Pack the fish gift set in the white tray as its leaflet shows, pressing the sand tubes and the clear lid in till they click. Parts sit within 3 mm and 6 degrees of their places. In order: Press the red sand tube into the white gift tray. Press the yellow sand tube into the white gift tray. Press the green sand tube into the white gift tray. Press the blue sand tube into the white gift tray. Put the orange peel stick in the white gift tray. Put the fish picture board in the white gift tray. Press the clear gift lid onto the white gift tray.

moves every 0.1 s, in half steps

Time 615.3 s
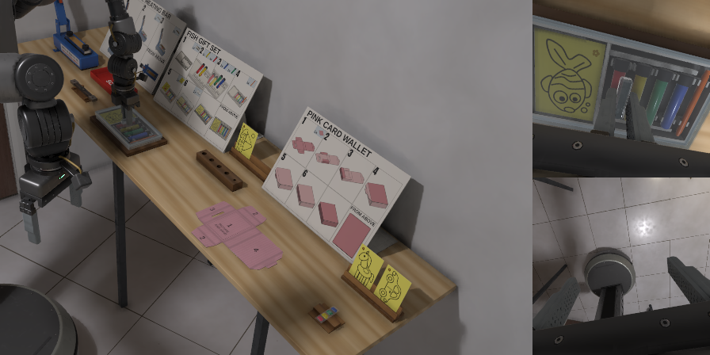C537 R426702470500600500462500408110e368626453 L413796707505600505564501423013e396669724

hold
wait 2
L500502500
L500506500500500500521
hold
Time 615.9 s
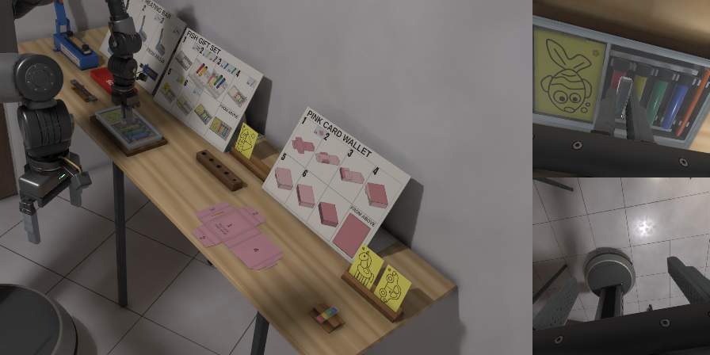C537 R426702470500600500462500408110e368626453 L413797708505600505564501423014e396669724

hold
L498500499
L498498499
L498486499
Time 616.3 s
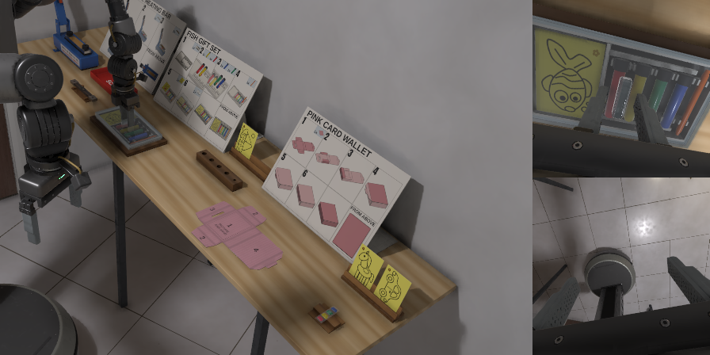C537 R426702470500600500462500408110e368626453 L413797707505600505564501423034e396669724

L501472498501500498500
L499450497502500497500
Re500502500 L496434495504500493500e455456519
L490426494509500489500
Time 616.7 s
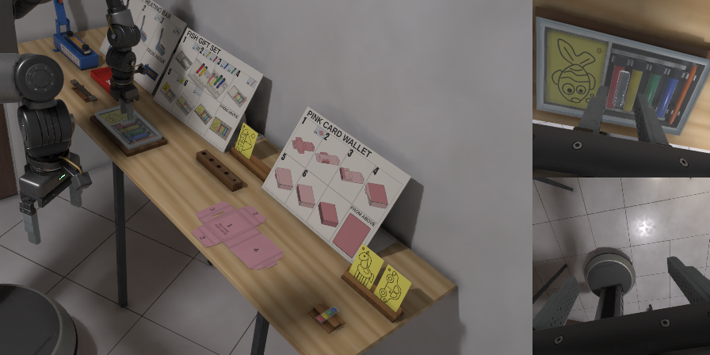C537 R426702470500600500462500408110e368626453 L413790707506600506564501423034e391663727

L487430490511500486500
L486444492510500487500
L493460493508500491500
L498480496
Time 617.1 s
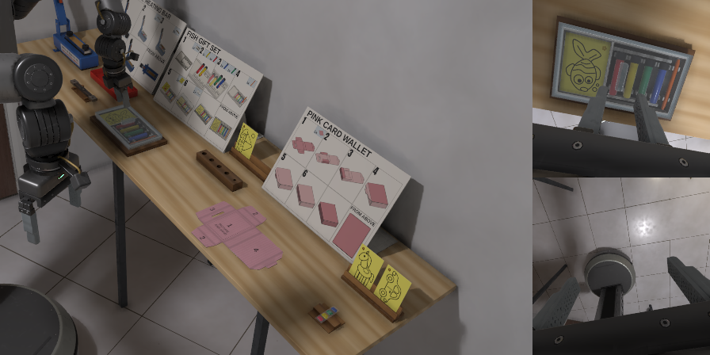C537 R426702470500600500462500408110e368627453 L411778706515598513564500423034e384656729

hold
hold
L500500500
hold
